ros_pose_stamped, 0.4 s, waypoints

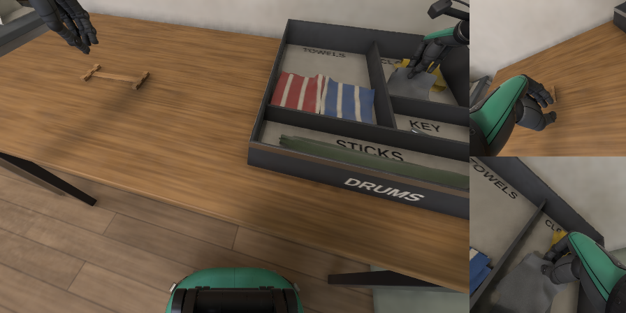R 691 -518 64, -5 2 -100, 96 -28 -5, 0, tips 14 40 124, 19 53 126, 4 51 125, -13 47 122, -28 49 109. L 578 295 203, 6 -17 -98, -100 1 -7, 14, tips 15 -32 124, 21 -61 125, 4 -62 125, -12 -62 122, -28 -64 110. Base. Head 0 43. Camera 180 0 389, 55 0 -83, 0 -100 0
right_pose: {position: {x: 0.6909, y: -0.5177, z: 0.0644}, orientation: {x: -0.800, y: -0.599, z: 0.015, w: 0.021}}
right_gripper: {position: 0.0000}
right_thumb: {thumb_x: 0.0141, thumb_y: 0.0395, thumb_z: 0.1236}
right_index: {index_x: 0.0191, index_y: 0.0532, index_z: 0.1259}
right_middle: {middle_x: 0.0036, middle_y: 0.0509, middle_z: 0.1250}
right_ring: {ring_x: -0.0128, ring_y: 0.0465, ring_z: 0.1220}
right_little: {little_x: -0.0280, little_y: 0.0495, little_z: 0.1090}
left_pose: {position: {x: 0.5778, y: 0.2952, z: 0.2027}, orientation: {x: 0.700, y: -0.708, z: 0.084, w: 0.038}}
left_gripper: {position: 0.0143}
left_thumb: {thumb_x: 0.0147, thumb_y: -0.0324, thumb_z: 0.1243}
left_index: {index_x: 0.0209, index_y: -0.0614, index_z: 0.1251}
left_middle: {middle_x: 0.0037, middle_y: -0.0618, middle_z: 0.1248}
left_ring: {ring_x: -0.0125, ring_y: -0.0617, ring_z: 0.1219}
left_little: {little_x: -0.0276, little_y: -0.0640, little_z: 0.1096}
base: {forward: 0.0000, left: 0.0000, turn_left: 0.000}
head: {pan: -0.001, tilt: 0.749}

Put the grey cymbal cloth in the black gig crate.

right_pose: {position: {x: 0.7107, y: -0.5237, z: 0.0444}, orientation: {x: -0.800, y: -0.600, z: -0.002, w: -0.006}}
right_gripper: {position: 0.0003}
right_thumb: {thumb_x: 0.0178, thumb_y: 0.0581, thumb_z: 0.1163}
right_index: {index_x: 0.0194, index_y: 0.0388, index_z: 0.1200}
right_middle: {middle_x: 0.0040, middle_y: 0.0455, middle_z: 0.1221}
right_ring: {ring_x: -0.0128, ring_y: 0.0464, ring_z: 0.1220}
right_little: {little_x: -0.0280, little_y: 0.0499, little_z: 0.1090}
left_pose: {position: {x: 0.5778, y: 0.2953, z: 0.2027}, orientation: {x: 0.700, y: -0.708, z: 0.084, w: 0.038}}
left_gripper: {position: 0.0141}
left_thumb: {thumb_x: 0.0147, thumb_y: -0.0325, thumb_z: 0.1243}
left_index: {index_x: 0.0208, index_y: -0.0616, index_z: 0.1250}
left_middle: {middle_x: 0.0037, middle_y: -0.0626, middle_z: 0.1248}
left_ring: {ring_x: -0.0125, ring_y: -0.0618, ring_z: 0.1218}
